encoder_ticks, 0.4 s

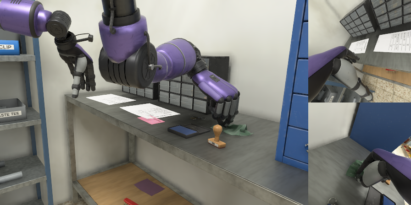R joints 20 1 20 78 -45 -97 104, 658 -690 903, 14 -11 -98, -58 -82 0, 0, tips 28 71 214, 29 93 216, 12 79 110, -18 75 98, -39 73 89. L joints 63 13 -92 87 25 -75 85, 764 -25 1007, 0 0 -100, -100 0 0, 168, tips 26 19 216, 37 -182 218, 7 -183 219, -22 -184 213, -49 -181 180. Torso joints 796. Camera -349 -502 1207, 97 11 -22, 11 -99 1
2280,2054,2271,2935,1540,947,3237,0,28,71,214,29,93,216,12,79,110,-18,75,98,-39,73,89,2760,2200,1000,3041,2336,1200,3017,168,26,19,216,37,-182,218,7,-183,219,-22,-184,213,-49,-181,180,796

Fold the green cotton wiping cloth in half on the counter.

2279,2055,2270,2928,1538,950,3240,0,27,70,215,29,95,218,12,79,110,-18,76,98,-37,72,89,2760,2199,1000,3040,2336,1200,3016,168,26,19,216,37,-182,218,7,-183,219,-22,-184,213,-49,-181,180,795
